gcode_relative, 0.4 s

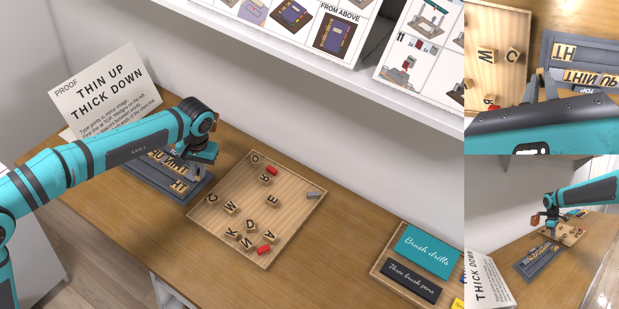R 709 -182 80, 0 0 -100, -28 96 0, 13. Base. Camera 13 -717 1137, 57 34 -75, 52 -85 1

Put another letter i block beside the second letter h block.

G91 G1 X-26.4 Y62.5 Z-9.0 A-0.4 B0.3 C-14.6 S9.5
